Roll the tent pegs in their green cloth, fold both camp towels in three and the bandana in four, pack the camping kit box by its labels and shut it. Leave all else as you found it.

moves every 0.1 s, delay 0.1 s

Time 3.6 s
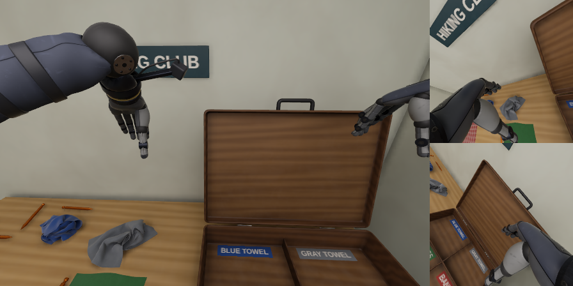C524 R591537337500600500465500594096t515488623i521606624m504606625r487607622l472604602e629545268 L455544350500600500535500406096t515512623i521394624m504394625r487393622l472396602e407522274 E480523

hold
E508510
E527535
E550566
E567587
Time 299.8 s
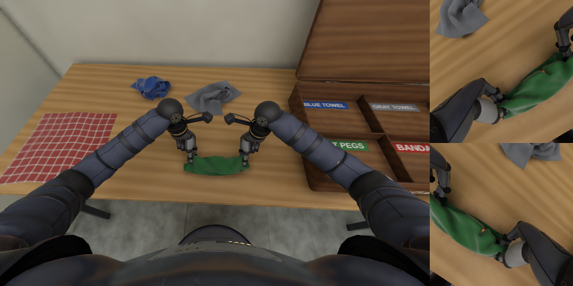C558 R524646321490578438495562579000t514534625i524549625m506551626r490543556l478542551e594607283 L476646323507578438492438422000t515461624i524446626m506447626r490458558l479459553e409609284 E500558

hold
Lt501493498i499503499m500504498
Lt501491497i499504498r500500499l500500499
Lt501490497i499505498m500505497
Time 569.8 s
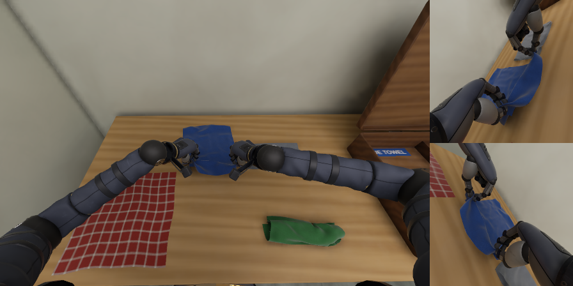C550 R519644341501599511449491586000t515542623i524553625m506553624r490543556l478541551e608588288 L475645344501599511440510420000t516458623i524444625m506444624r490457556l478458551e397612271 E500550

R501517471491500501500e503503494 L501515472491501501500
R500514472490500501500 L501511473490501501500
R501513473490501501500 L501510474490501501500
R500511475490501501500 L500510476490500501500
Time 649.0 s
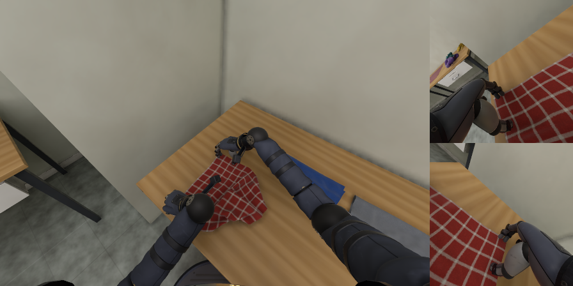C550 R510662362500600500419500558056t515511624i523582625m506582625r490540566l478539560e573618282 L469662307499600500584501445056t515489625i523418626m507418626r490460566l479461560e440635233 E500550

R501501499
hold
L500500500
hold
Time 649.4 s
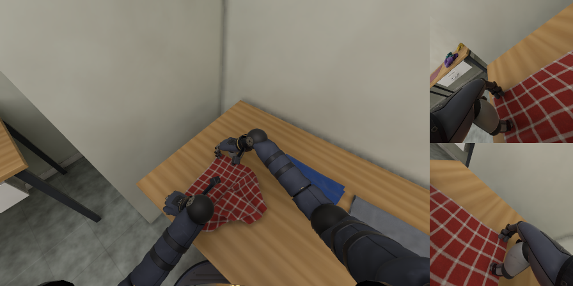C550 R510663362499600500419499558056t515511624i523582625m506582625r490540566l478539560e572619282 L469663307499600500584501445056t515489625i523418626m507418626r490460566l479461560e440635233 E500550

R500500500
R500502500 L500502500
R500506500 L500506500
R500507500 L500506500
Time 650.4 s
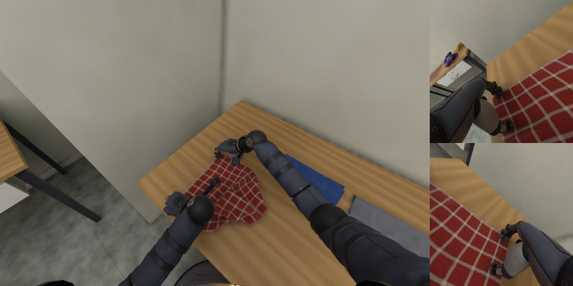C550 R510665362499600500419499558056t515511624i523582625m506582625r490540566l478539560e572619282 L469665308499600500584501445056t515489624i523418626m506418625r490460566l479461560e440635233 E500550

Ri500495500m500496500 Li500505500m500505500
Rt500505500i500496500m500496500 L500502500500500500500t501496500i500505500m500504500
Rt501500500i501500500m500500501 Lt501495500
Rt501505500i500498500m500498500r500500499l501500499 Li500503499r500500499l500500499
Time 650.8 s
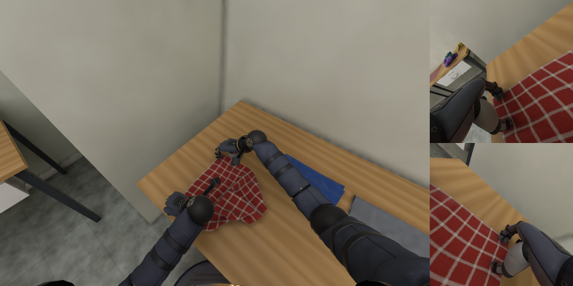C550 R510665362500600500419499558046t515516624i523576625m506576625r490540566l478539560e572619282 L469665308499600501584501445046t515485625i524423626m507424625r490460566l479461560e440635233 E500550

Rt501511499i500495500m500496499r500500497l501500497 Lt501490499i499505499m500505499r500500497l500500497
Rt501514498i499493499m500494499 Lt501486498i499507499m500507499
Rt501512498i499493499m500494499r500500497l501500497 L499502500t501487497i499506499m500507498r500500497l501499497
Rt500509498i500494499m500494499r500500497 Lt501490498i500506499m500505499r500500497
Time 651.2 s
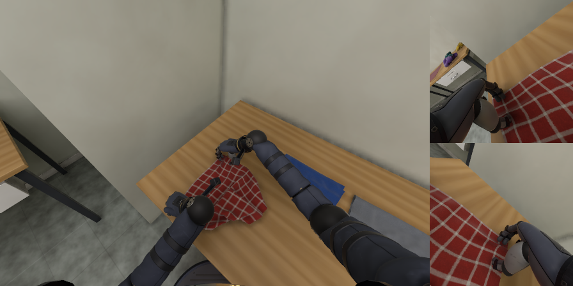C550 R510665362499600500419499558030t516527623i523571625m506572624r490540563l479539557e572619282 L469665308499600500584501445029t515474623i523430625m507430624r490460564l478461557e440635233 E500550

Ri500495499m500495499r500500497l500500498 Lt500494499i500505499m500504499r500500497l501499498
Rt500504500i500496500m500496500r500500497l500500498 Lt500496500i500504500m500503500r500500497l500500498
Rt499494503i500502502m500501502r500500504l500500504 Lt500496500i500504500m500503500r500500497l500500498
Rt499494502i500503501r500501506 Lt500496499i500504500m500504500l500500498
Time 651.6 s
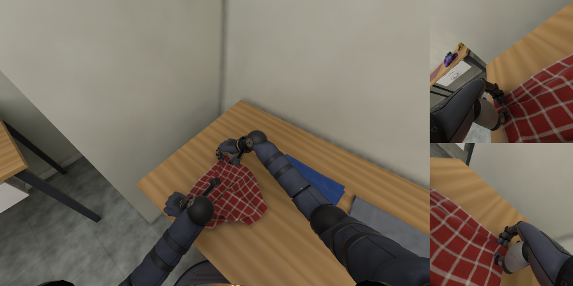C550 R510665362499600501419499558018t516533622i523566624m506566624r491540560l479539554e572619282 L469665307499600501584501445016t516467622i523435624m507435623r490460560l479460554e440635233 E500550

Rt500502500i500499500m500498500r499501504l500500503 Lt500496499i500504500m500504500r500499497l500499498
Rt501509498i500495499m500494498r499501498l500500498 Lt500499500l500499498
Lt500502501
Rt500504499i500498500m500498500r500500497 Lt499504502i500500501m500500501r499498500
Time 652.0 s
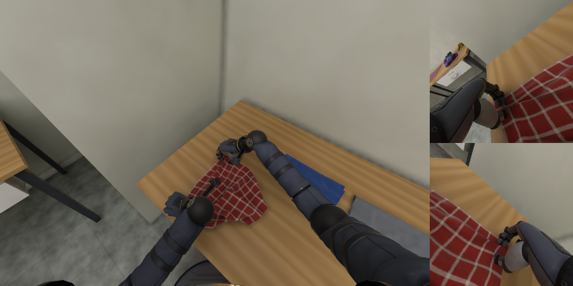C550 R510665362499600501419499558014t516535622i523564624m506563624r490540563l479539557e572619282 L469665307499600501584501445009t516463622i523439624m507439623r490459557l478459552e440635233 E500550

Rt499497502i501499501m500499502r500500503l500500503 Lt500500501i500501501m500501501l500500501
Rm500499502r500500504 Lt500494499i500504500m499503500
Ri500498501m500498501 Lt500492498i500505499m499505499
Rt500500501i499500500m500499500 Lt500493498i500505499m500505499r500500499l500500499
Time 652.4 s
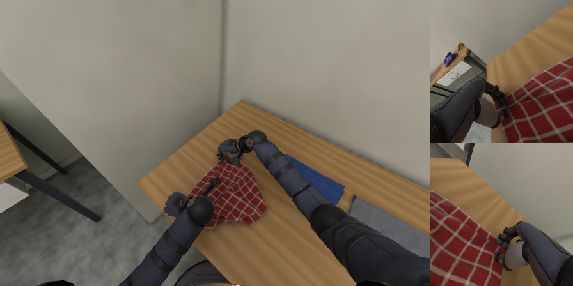C550 R510665362499600501419499558012t515534624i524562625m506561625r490540565l478539559e572619282 L469665307499600501584501445005t516462622i523441625m506441624r490457557l478459552e440635233 E500550

Rt501506499i499497500m500497499r500500499l501500499
Rt501511497i499495499m500494498r500500497l501500497 Lt500497499i500503499m500502499r500499499
Rt501511496i500494498 Lt500498500r500499499
Rt500505498i500497499r500500497l501500497 Lt500501501i500501500m500500501
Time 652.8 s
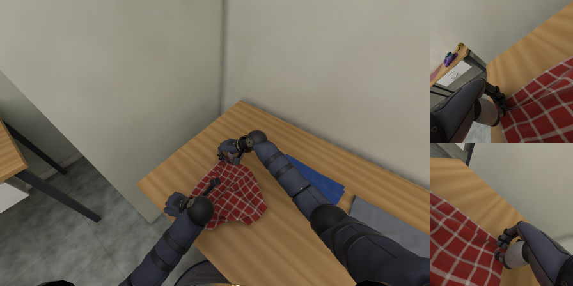C550 R510665362499600501419499558000t516542622i523558625m506556624r490540564l479539558e572619282 L469665307499600500584501445000t516457621i523445624m506446623r490457556l478459551e440635233 E500550

Rt500499500i501500500m500500501r500500497 Lt500503502i500499501m500499501
Rt499497502i500501501m500501501l500500498 Lt500504502m500499501r500500501
Rt499496502i500502501m500502501r500501497l500501498 Lt500504502m500499501r500501502l501500502
Rr500501499l500501499 Li500499501r500501503l501501503
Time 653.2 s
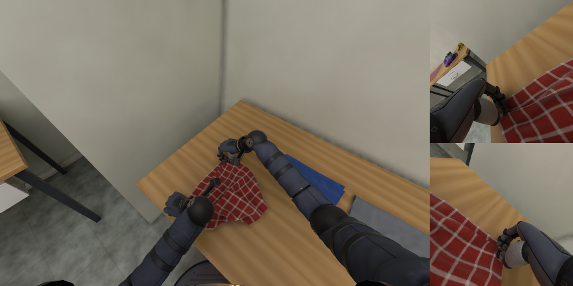C550 R510665362499600501419499558000t516541623i523557624m506556624r490540561l479539555e572619282 L469665307499600501583501445000t516460623i523446624m506445624r490457557l478459551e440635233 E500550

Ri500501500m500501500r500501500l500501501 Lt500503501r500501503l501501503
Rt500502500i500499500m500499500r500500502l500500502 Lt500499500i500501501m500501500r500501503l501501503
Rt501506498i500497500m500496499r500500501l500500501 Lt500495498i500503499m500504499r500501501l500500501
Rt501509497i500496499m500495498r500501498l500500498 Lt501491497i499504499m500505498r500500498l500499499
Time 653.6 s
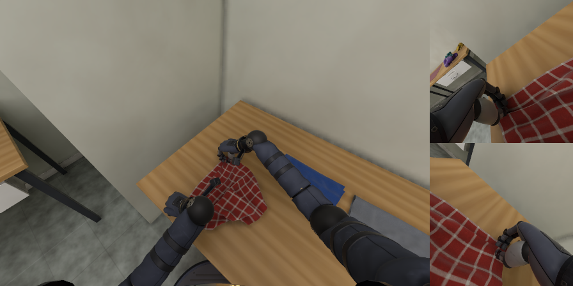C550 R510665362499600500419499558001t515541623i523557624m506556624r490541561l478540555e572619282 L469665307499600501584501445000t515460623i523446625m506445624r490458561l479460555e440635233 E500550

Rt501508497i500496499m500495498r500500497 Lt501492497m500505498l500499498
Rr500501497l501501498 Lm500503499r500499497l500499498
Rr500501498l501501498 Li500503499l500499498
Rt501508497r500501498l500501498 Lr500499498
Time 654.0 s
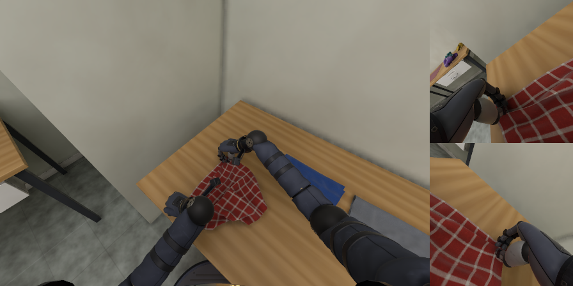C550 R510665362499600501419499558000t516542623i523555624m506554624r490542557l479541552e572619282 L469665307499600501584501445000t516457622i523448624m506448624r490458557l478458552e440635233 E500550

Ri499496499 Lt501494498l500500499
Rr499501499
R500499499 L501499500
R499495497 L502495501i499504499m500503499
R500490497 L503490503e500500507
R503486497500502500500 L501486504500502500500
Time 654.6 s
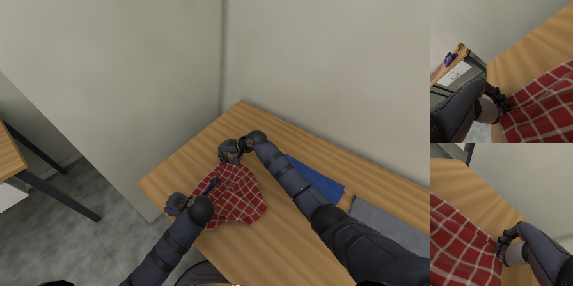C550 R510663361499600500419499558000t516542623i523555625m506554624r490543556l478542551e573619281 L469663307499600500583501445000t516456622i523448625m506449624r490457556l478458551e440635234 E500550

R506485498500504500500 L499486505500504500500t499505502i500500501m500499501r500501504l501501503
R507486499500505500500 L498486505500505500500t499502502i500503500m500502501r500503510l501503508
R505488499500504500500 L498488504500504500500t500500502i500502500m500501501r500502509
R502494499 L499494502500502500500t500497501
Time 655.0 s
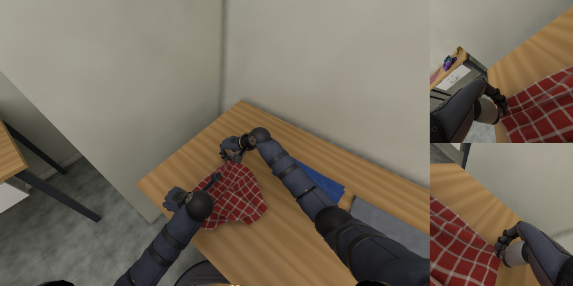C550 R513657360499600501422499563000t516543623i523555625m506554624r490543556l478542551e575619280 L469657310499600501580501440000t515460624i523449625m506449625r490460563l479461557e439635237 E500550

Lt500496499i500503499m500502499r500500501
L500500500t501491497i499505499m499505498r500500498l500499498
Lt501489495i498506498m499506497r500500497l501500497
Lt501490496r500500497l501499497
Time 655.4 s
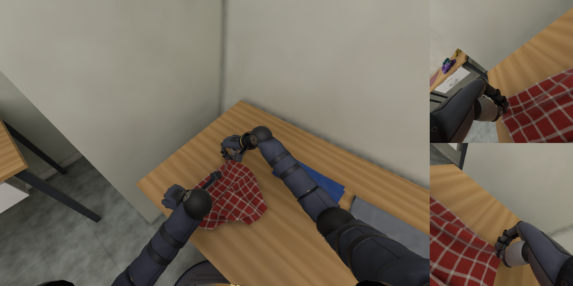C550 R513656360499600501423499563000t516543623i523555625m506554624r490543556l478542551e576619280 L469656310499600500580501439000t515457624i524450626m506450625r490460565l478461558e439635237 E500550

Lr500500497l501499497
R500500501 Lt501489495i499506497m500505497r500500497
L500500501r500500497l500500498
Lt501489496r500500497l500500498
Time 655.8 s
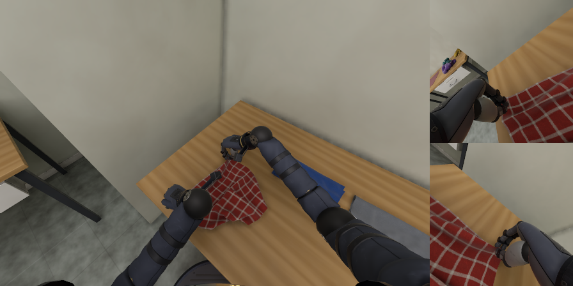C550 R513656360499600501423499563000t516543623i523555625m506554624r490543556l478542551e575619281 L469656310499600501580501439000t515457623i524450625m506451625r490460561l479460555e439635237 E500550

Ll500500498
Lr500499498l500499498
Lr500499498
R500498500 L500498499t501489496l500499499
R500492500e499493500 L500492500r500499499l500499499e499492500
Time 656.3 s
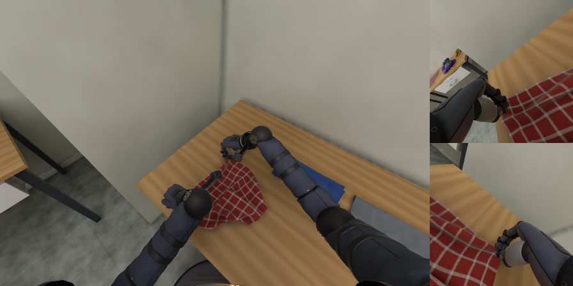C550 R513656360499600501423499563000t516543623i523555625m506554624r490543556l478542551e575619281 L469656310499600500580501439000t515457624i524450625m506450625r490459557l478459552e439635238 E500550

R500485500e499484499 L500485500e499484500
R500479500e500479500 L499479500r499499499e499479500
R500475499e500478501 L499475499r499499499e500479501
R500473500e501478501 L500474500r499499499e501479502
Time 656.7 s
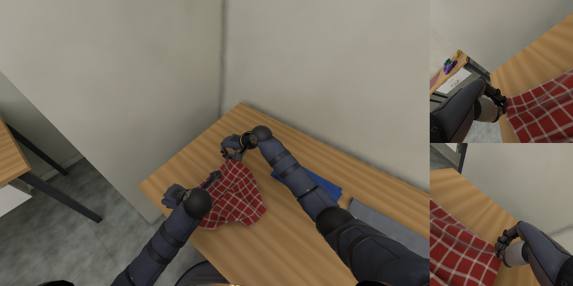C550 R513656361499600501423499563000t516543623i523555625m506554624r490543556l478542551e575618281 L469656310499600500580501439000t515457624i524450625m506450625r490458556l478458551e439634238 E500550

R500477500e500479501 L501477500e501479501
R500480500e500480500 L500480500e500479500
R500480500e500480500 L500480500r500499500e500480499
R500480500e500480500 L500480500e500480500
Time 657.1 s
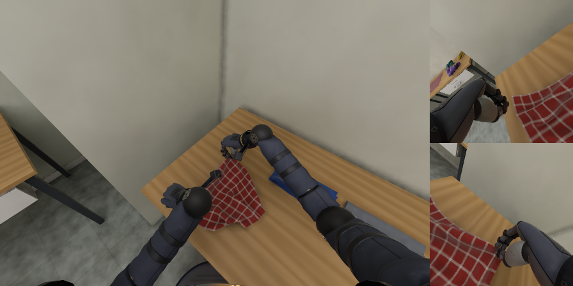C550 R513655360499600501423499563000t516543623i523555625m506554624r490543556l478542551e575618281 L469655310499600500580501439000t515457624i524450625m506450625r489457556l478458551e439634238 E500550

R500480500e500480500 L500480500e500480500
R500480500e500480500 L500480500e499480500
R500480500e500480500 L500480500e500480499
R500480500e500480500 L500480500e500480499
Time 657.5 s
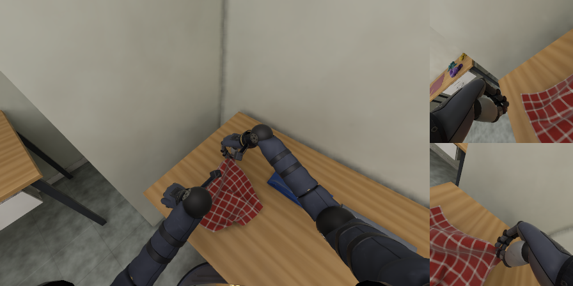C550 R513655360499600501423499563000t516543623i523555625m506554624r490543556l478542551e575618281 L469655310499600500580501439000t515457624i524450625m506450625r490457556l478458551e439634238 E500550

R500481500e500480500 L500481500e499480499
R500483500e499480499 L500484500e499480499
R500489500e499484498 L500489500e498483498
hold
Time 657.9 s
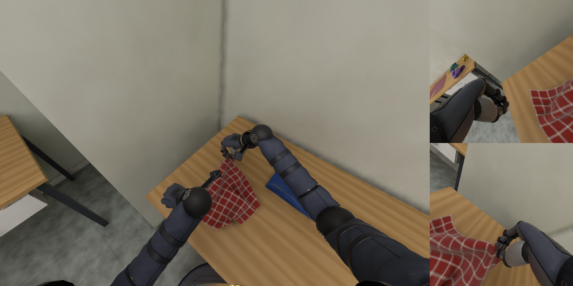C550 R513656361499600501423499563000t516543623i523555625m506554624r490543556l478542551e575618281 L469656310499600501580501439000t515457624i524450625m506450625r490457556l478458551e438634238 E500550

hold
hold
R500499500
hold
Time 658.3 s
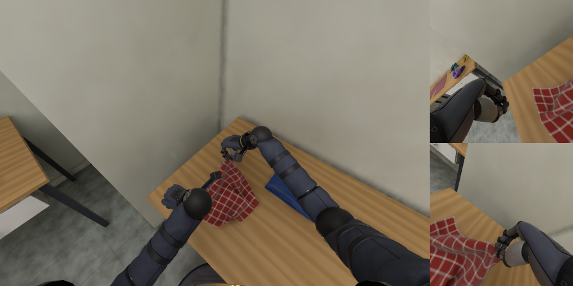C550 R513657360499600501423499563000t516543623i523555625m506554624r490543556l478542551e575619280 L469657310499600500580501439000t515457624i524450625m506450625r490457556l478458551e438635238 E500550

hold
L502510507500504500500i498505498m499505498
L504520515500508500500t500500499i500496501m500495500r500501502l500501501
L504524519500509500500t500520501i502480502m501483501r500501503l501501503
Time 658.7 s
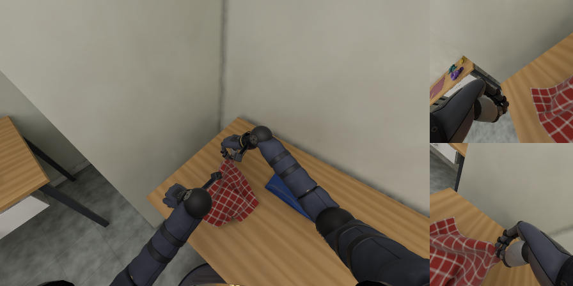C550 R513656361499600501423499563000t516543623i523555625m506554624r490543556l478542551e575619281 L470661313499600500576501435000t515457623i524449625m506449625r490457557l478458551e437635239 E500550

L505524519500509499500t500529502i501472501m501467501r500502508l501503506
L505524518500509499500t500531501i500476500m500472501r500502507l501502507
L505524517501509500500i498482498m499482499
L505524516501509500500i498491499r500500502
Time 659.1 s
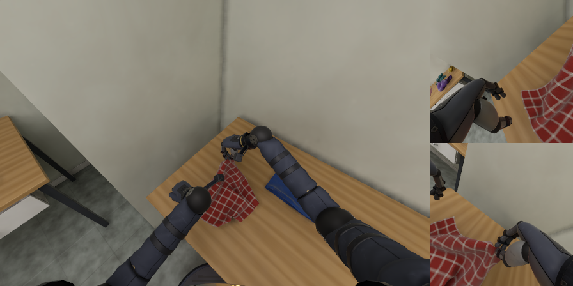C550 R513656360499600501423499563000t516543623i523555625m506554624r490543556l478542551e575619280 L472672322499600500566501425055t515489625i525420626m506417626r490460565l479461559e436635242 E500550

L505525515500509500500r500500502
L505526515500509500500r500500501e494498511
L505526516500509499500
L505526515501510499500
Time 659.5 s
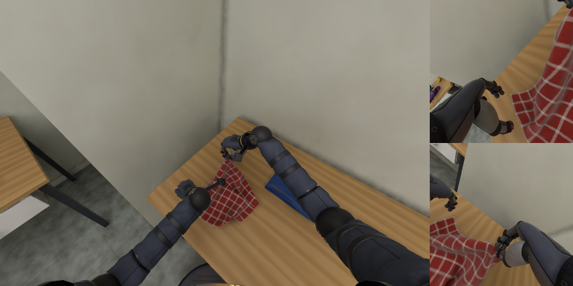C550 R513656360499600501423499563000t516543623i523555625m506554624r490543556l478542551e575619280 L474683328499600500555500417062t515492625i523415625m506415625r490460566l479461559e434634247 E500550

L505526514501509500500
L503528508500505500500
L501529503
L500519499
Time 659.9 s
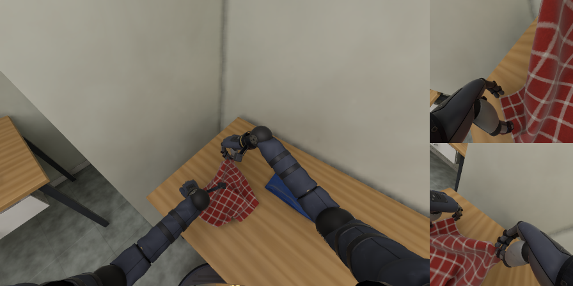C550 R513656360499600501423499563000t516543623i523555625m506554624r490543556l478542551e575619280 L475696332500600500548500412062t515492625i523415625m506414625r490460566l479461559e435634250 E500550

hold
hold
L500500500
hold
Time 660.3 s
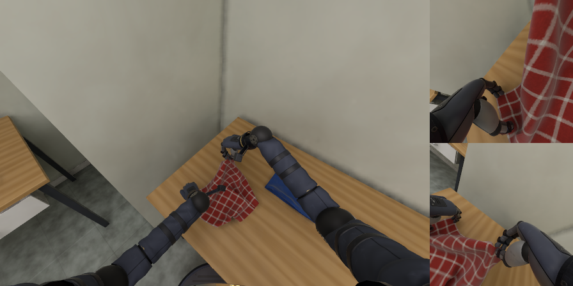C550 R513656361499600501423499563000t516543623i523555625m506554624r490543556l478542551e575619280 L476698332500600500548500412062t515492625i523415625m506414625r490460566l479461559e435634250 E500550

hold
L500505500
L500509500
L500507500
